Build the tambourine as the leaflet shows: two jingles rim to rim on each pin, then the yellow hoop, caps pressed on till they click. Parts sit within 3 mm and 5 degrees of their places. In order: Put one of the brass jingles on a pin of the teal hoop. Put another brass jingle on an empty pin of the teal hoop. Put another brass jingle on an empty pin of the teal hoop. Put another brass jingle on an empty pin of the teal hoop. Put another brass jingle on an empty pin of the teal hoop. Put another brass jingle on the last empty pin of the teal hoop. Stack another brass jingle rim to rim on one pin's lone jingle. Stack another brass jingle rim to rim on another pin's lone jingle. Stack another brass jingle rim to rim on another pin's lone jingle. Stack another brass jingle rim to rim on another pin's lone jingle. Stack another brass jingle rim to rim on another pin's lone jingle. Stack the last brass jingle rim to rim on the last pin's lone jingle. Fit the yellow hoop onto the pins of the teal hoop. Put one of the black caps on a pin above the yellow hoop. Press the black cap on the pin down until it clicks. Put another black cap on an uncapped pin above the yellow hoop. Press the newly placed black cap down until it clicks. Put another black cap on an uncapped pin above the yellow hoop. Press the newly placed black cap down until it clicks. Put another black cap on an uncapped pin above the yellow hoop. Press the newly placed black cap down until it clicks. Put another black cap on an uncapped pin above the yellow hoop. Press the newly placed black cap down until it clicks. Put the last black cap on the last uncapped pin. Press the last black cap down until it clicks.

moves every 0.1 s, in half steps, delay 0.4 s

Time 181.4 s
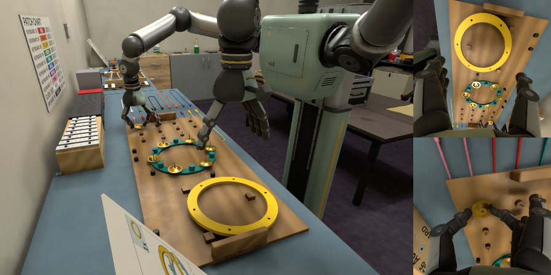C526 R430596481503600501595497531033t500472645i523588640m500523645r477584642e474496533 L516556366500600500410500457126t500576645i523426647m500426647r477426647e589470353

R501462498t500504500m500497500
R503452499t500504500m500496500
R509452487t500499502i500520486m500501502r500520486
R517462466t500502501m500499502
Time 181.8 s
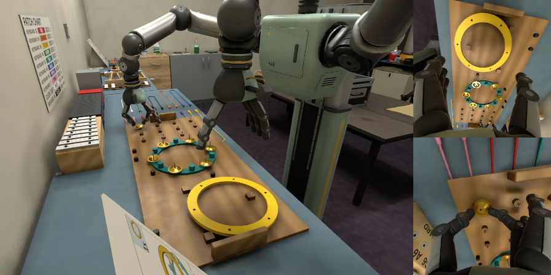C526 R430594482503600501595497531024t500477643i523584642m500519645r477583643e474495534 L516556366500600500410500457126t500576645i523426647m500426647r477426647e589470353

R526478445t500502501i500517488m500498501
R529490433500502500500t500504500m500496500
R532494428t500504500m500495500
R534494425t500504500m500496500
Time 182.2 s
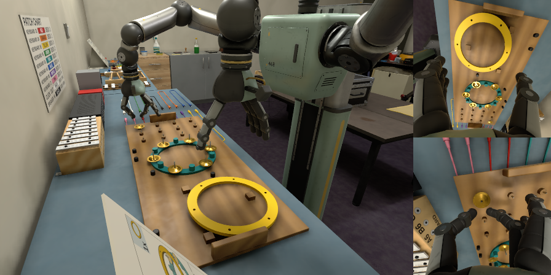C526 R431585480503600501595497531016t500481644i523585641m500515645r477586642e476491534 L516556366500600500410500457126t500576645i523426647m500426647r477426647e589470353

R536494421500502500500t500504500m500496500
R538496420t500504500m500495500
R539496418t500504500
R539496421t500504500m500495500e520492425
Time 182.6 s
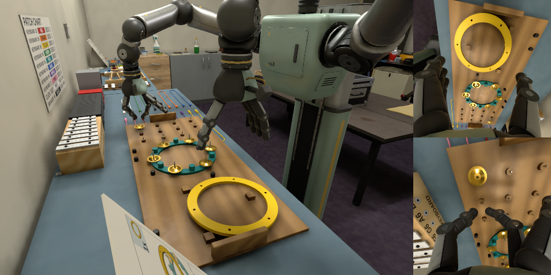C526 R436582466503600501595497530012t500483645i523602629m500513646r477602629e476490525 L516556366500600500410500456126t500576645i523426647m500426647r477426647e589470353

R538494422500502500500t500504500m500496500e527486425
R537494424t500504500e529496426
R535496427t500504500
R531494430t500502499m500496498
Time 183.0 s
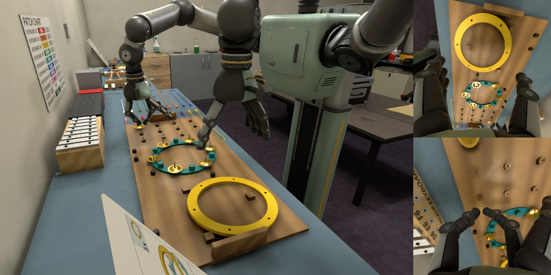C526 R444581448503600501596497529003t500488645i523602629m500508647r477603629e478490510 L516556366500600500410500457126t500576645i523426647m500426647r477426647e589470353

R529492433499502502500t500505498i500497503m500491496r500498502
R529494436i500494505m500490496r500494505
R527502446t500505498i500494505m500490496r500492506
R520516461i500494505r500493506
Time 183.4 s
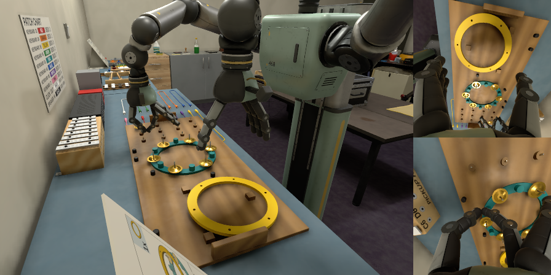C526 R452580431503600502596497528000t500491645i523602629m500506647r477603629e484489495 L517557366500600500410500456126t500576645i523426647m500426647r477426647e589470353

R513526475498500499500i500494505r500494505
R506530490i500493505r500493505
R502526501i500493505r500496503
R502520504
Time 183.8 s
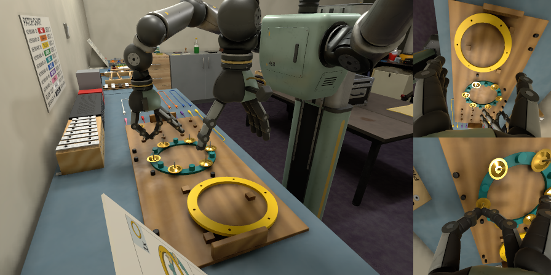C526 R458580417503600501596497527000t500491645i523598633m500504647r477598633e490492481 L516556366500600500410500457126t500576645i523426647m500426647r477426647e589470353

R502510504i500496503r500499501
Rr500499500
Ri500499501r500500499
Ri500502499
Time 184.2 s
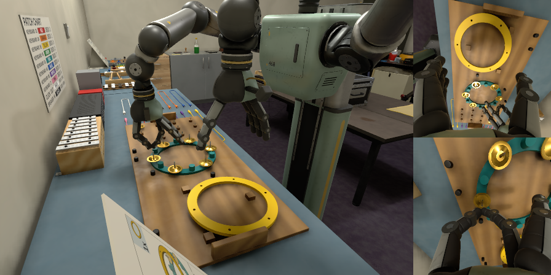C526 R459586413503600501596497527000t500491645i523591638m500504647r477590639e492496478 L516556366500600500410500457126t500576645i523426647m500426647r477426647e588470353

Ri500503498r500503498
Ri500503498
hold
hold
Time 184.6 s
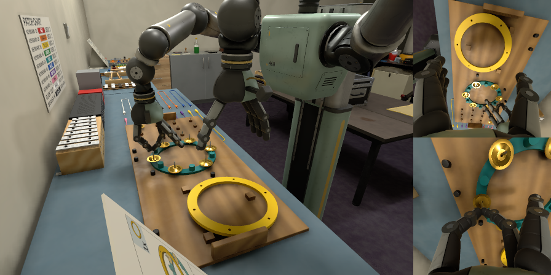C526 R459587413503600501596497527000t500491645i523588641m500504647r477588641e492497478 L516556366500600500410500457126t500576645i523426647m500426647r477426647e589470353

hold
hold
hold
hold
R501500506
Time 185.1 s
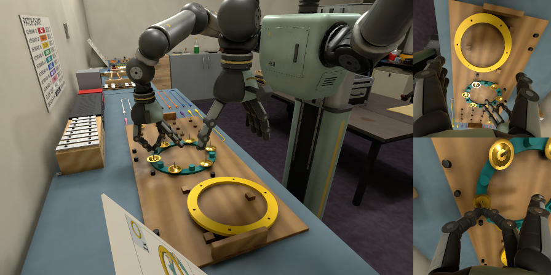C526 R459587413503600501596497527000t500491645i523591639m500504647r477589640e492497478 L516556366500600500410500457126t500576645i523426647m500426647r477426647e589470353

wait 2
R502498504
hold
R502496504m500492496r500503498
R501492506t500497500i500503498m500501499r500504497
R501488506t500483501i500508494m500518501r500504497
R499478509t500475500m500529500r500509492
R496474514t500475500i500505496m500528500
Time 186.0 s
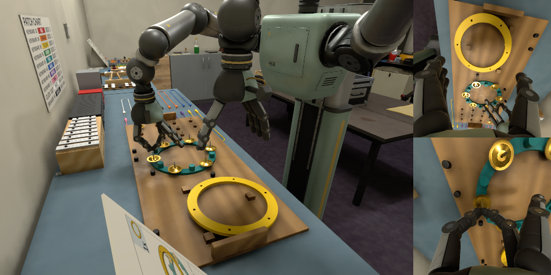C526 R459588413503600501596497527000t500491645i523591639m500504647r477589640e491497478 L516556366500600500410500457126t500576645i523426647m500426647r477426647e589470353

R489480528i500504496r500509493
R482490546i500504496
R478498557r500505496
R476500563i500502498r500504496
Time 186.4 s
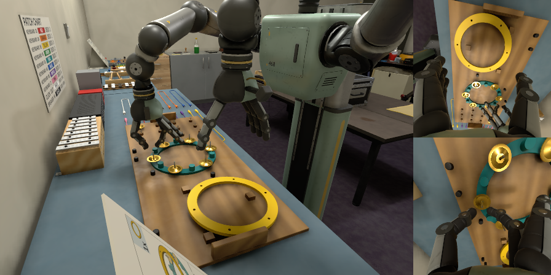C526 R459584414503600501596497527028t500476646i523597634m500522647r477592638e491495479 L516557366500600500410500457126t500576645i523426647m500426647r477426647e589470353

R474500569500498500500r500504497
R473500575
R471500579i500504497
R470502580500498500500
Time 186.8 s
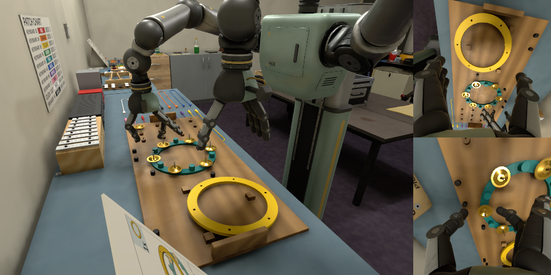C526 R454583424503600501596497527053t500464645i523597634m500535646r477599632e487492487 L516556366500600500410500457126t500576645i523426647m500426647r477426647e588470353

R468502579e486492555
R468500579i500504496
R469500582i500504496
R468502584500498500500
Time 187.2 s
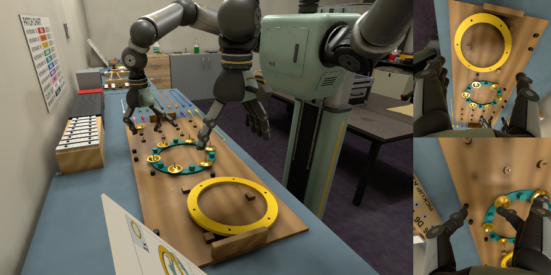C526 R448583439503600501596497528054t500463645i523596635m500535646r477602630e480490501 L516556366500600500410500456126t500576645i523426647m500426647r477426647e589470353

R468502584
R470500580
R472498577500498500500
R472502573
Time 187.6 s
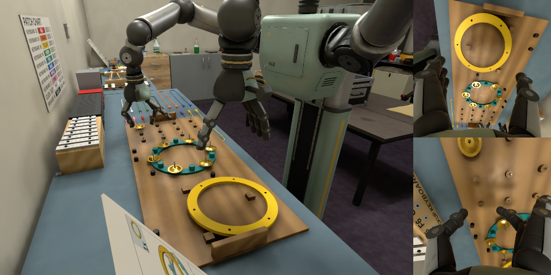C526 R441584457503600501596497529054t500463645i523599633m500535646r477603629e477489515 L516556366500600500410500457126t500576645i523426647m500426647r477426647e589470353

R477514561
R483526549
R492536528
R499542509
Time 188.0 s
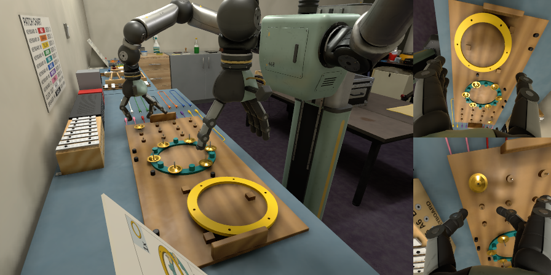C526 R435584472503600500595497530054t500463645i523599633m500535646r477603629e476488528 L516556366500600500410500457126t500576645i523426647m500426647r477426647e589470353

R501540498
R503534499e490530489
R503522499e494524491
R503514502e495514492
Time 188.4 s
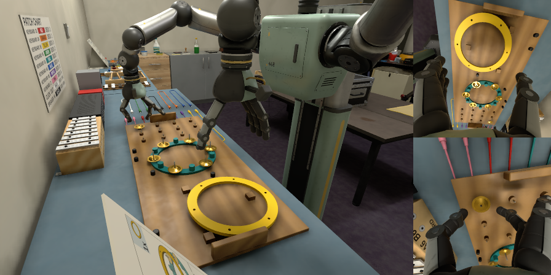C526 R430591482503600500595497531054t500463645i523599633m500535646r477603629e475491535 L516556366500600500410500456126t500576645i523426647m500426647r477426647e589470353

Re498508492
R502500501
hold
hold
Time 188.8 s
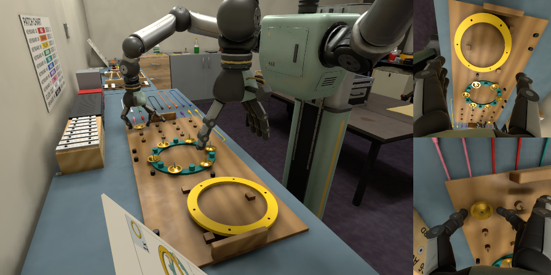C526 R430598482503600501595497531054t500463645i523599633m500535646r477603629e474496534 L516557366500600500410500456126t500576645i523426647m500426647r477426647e589470353

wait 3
Rt500503500m500497500
Rt500505500m500495500
hold
Rt500505500m500495500
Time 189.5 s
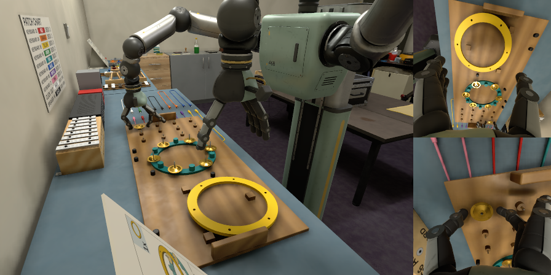C526 R430598482503600500595497531054t500464645i523599633m500535646r477603629e474497534 L516556366500600500410500457126t500576645i523426647m500426647r477426647e588470353

Rt500505500m500495500
Rt500505500m500495500
Rt500505500m500495500
Rt500505500m500495500
Rt500502499m500498499
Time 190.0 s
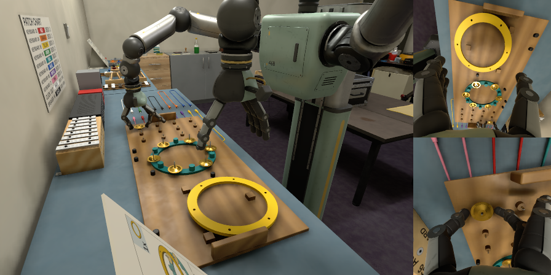C526 R430598482503600500595497531046t500467645i523599633m500530647r477603629e474497534 L516556366500600500410500457126t500576645i523426647m500426647r477426647e588470353

Rt500505499i500502498m500493498r500497503
Rt500507498i500498501m500489497r500494505
Ri500495504
Rt500508498i500495504r500494505
Ri500496503r500494505
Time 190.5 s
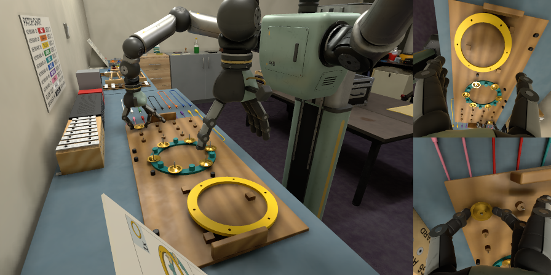C526 R430598482503600500595497531039t500470645i523599633m500526647r477603629e474497534 L516556366500600500410500457126t500576645i523426647m500426647r477426647e588470353

Ri500497502r500494505
Rr500493505
hold
Ri500498501
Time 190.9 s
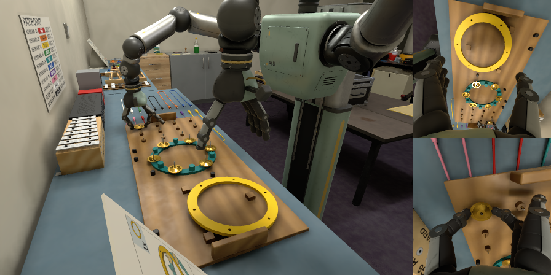C526 R430598482503600500595497531037t500470645i523592638m500525646r477596634e474497534 L516556366500600500410500457126t500576645i523426647m500426647r477426647e588470353

R502498501r500498501
R504496500i500497501r500497501
R504494500i500497502r500497502
R502492501i500496502r500496502
R502492501i500495503r500495503
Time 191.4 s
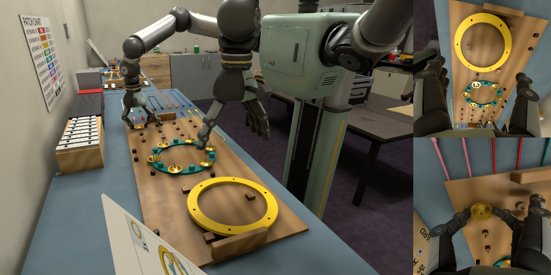C526 R430598482503600500595497531037t500471645i523588640m500525646r477589640e474497534 L516556366500600500410500457126t500576645i523426647m500426647r477426647e589470353

R500490500i500497501r500498501
R500490500i500498501r500498501
R502492501
Ri500497501
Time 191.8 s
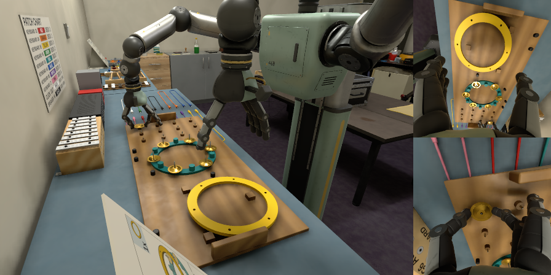C526 R431597482503600500595497531037t500471645i523585642m500525646r477585642e474496534 L516556366500600500410500457126t500576645i523426647m500426647r477426647e589470353

hold
Rr500498501
Ri500498501
hold
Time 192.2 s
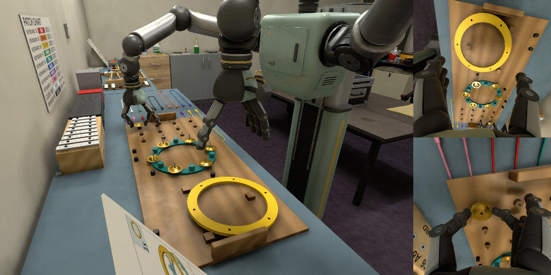C526 R430595482503600500595497531037t500471645i523582644m500525646r477582644e474496534 L516556366500600500410500457126t500576645i523426647m500426647r477426647e589470353

hold
hold
R502498501
R503498499
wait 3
R502492501
R502486501
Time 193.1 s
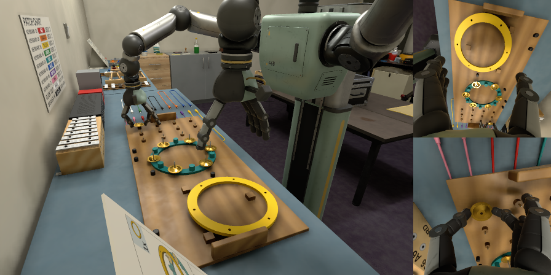C526 R430595481503600500595497531037t500471645i523578645m500525646r477581644e474496534 L516556366500600500410500457126t500576645i523426647m500426647r477426647e589470353

R502476501
R502468501
R504456500
R508452495
R513460475
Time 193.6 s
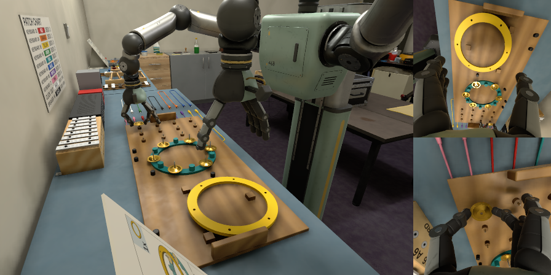C526 R430594481503600501595497531037t500471645i523578645m500525646r477581644e474495534 L516556366500600500410500457126t500576645i523426647m500426647r477426647e589470353

R522472455
R528484437
R533492431501502498500
R535496427
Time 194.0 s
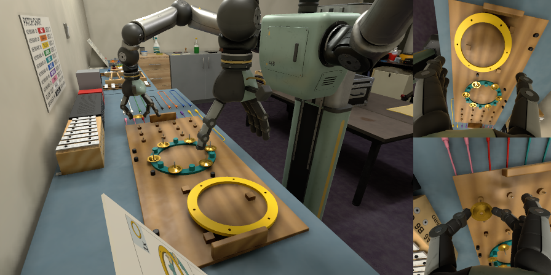C526 R431586481503600500595497531037t500471645i523578645m500525646r477581644e475491535 L516556366500600500410500457126t500576645i523426647m500426647r477426647e589470353

R537496424500502500500
R535494423
R534494422
R536494418e518498424
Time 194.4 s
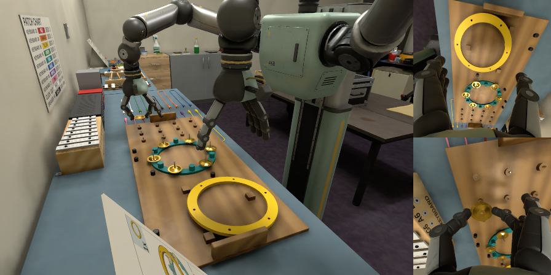C526 R437582467503600501595496530037t500471645i523578645m500525646r477581644e476489527 L516556366500600500410500456126t500576645i523426647m500426647r477426647e588470353

R535494420500502500500e525488421
R535494420e529494421
R535494423499502502500
R536496426
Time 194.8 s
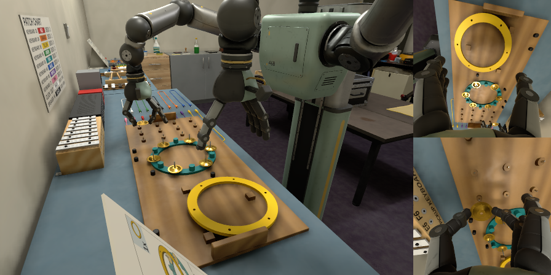C526 R444581449503600501596496529037t500471645i523578645m500525646r477581644e477490513 L516556366500600500410500457126t500576645i523426647m500426647r477426647e588470353

R533492431
R532494435
R528498442
R524510456
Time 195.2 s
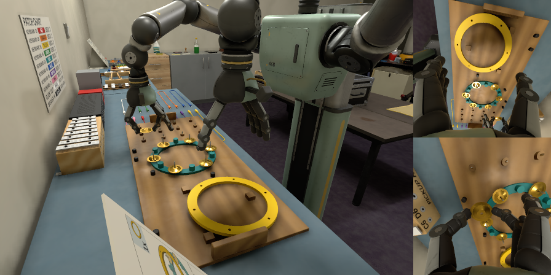C526 R452580431503600501596497528037t500471645i523578645m500525646r477581644e483489497 L517557366500600500410500456126t500576645i523426647m500426647r477426647e589471353

R517522470
R510530485
R504530498
R500522504
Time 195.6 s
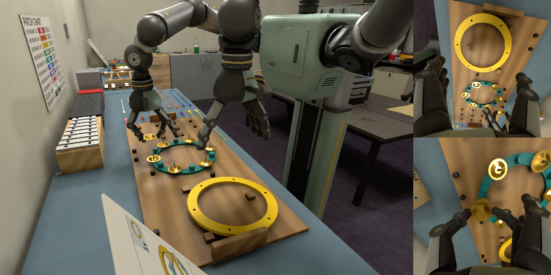C526 R458580417503600501596497528037t500471645i523578645m500525646r477581644e489491483 L516556366500600500410500457126t500576645i523426647m500426647r477426647e589470353

R501514506
R502506504
hold
hold
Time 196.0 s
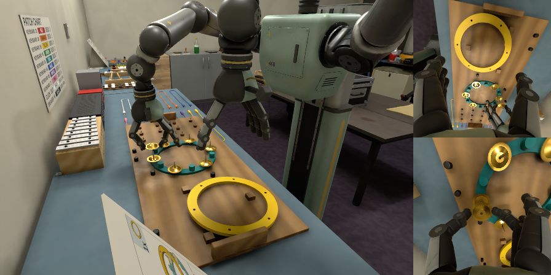C526 R459586414503600501596497528037t500471645i523578645m500525646r477581644e491496479 L516556366500600500410500457126t500576645i523426647m500426647r477426647e589470353

hold
hold
hold
hold
R502500504500502500500
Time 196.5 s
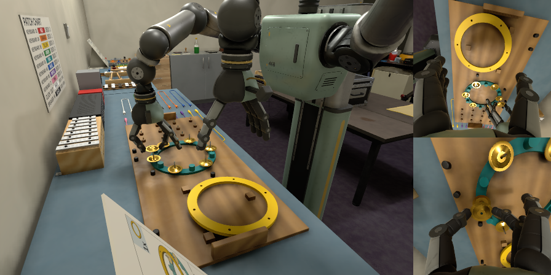C526 R459588414503600501596497528037t500471645i523578645m500525646r477581644e491497479 L516556366500600500410500456126t500576645i523426647m500426647r477426647e589470353

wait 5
R501498506
hold
hold
hold
R502500504
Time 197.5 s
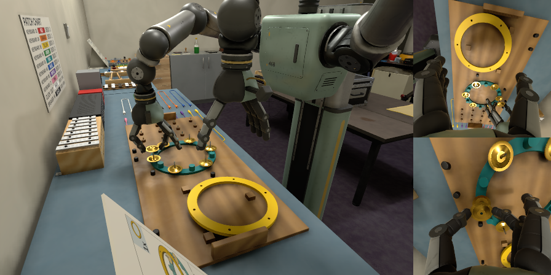C526 R459588414503600501596497527037t500471645i523578645m500525646r477581644e491497479 L516556366500600500410500457126t500576645i523426647m500426647r477426647e589470353

R502502504
R502504504
R502504504
R502504504
R502502504
